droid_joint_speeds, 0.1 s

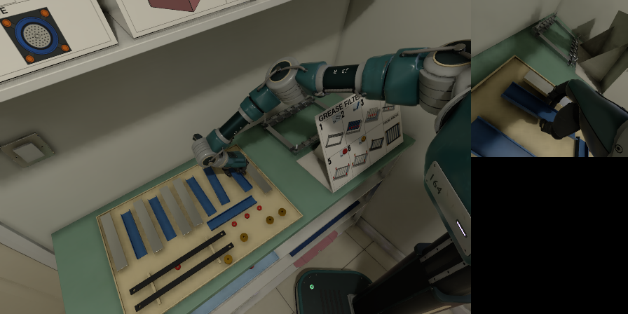R joints 65 39 -105 58 -99 90 -11, 483 -360 883, 0 0 -100, -81 -58 -1, 30, tips 15 25 124, 23 69 125, 6 70 125, -10 42 57, -22 41 52. Torso joints 891. Base. Camera 399 218 1649, 8 -65 -76, -100 -5 -7

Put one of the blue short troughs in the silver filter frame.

[0.10, 0.15, 0.01, 0.23, 0.00, 0.09, 0.05, 0.84, 0.000, 0.000, 0.000, 0.000, 0.000, 0.000, 0.000, 0.000, 0.000, -0.004, 0.011, -0.007, 0.000, 0.000, 0.000, 0.000, 0.000, 0.000, 0.00]
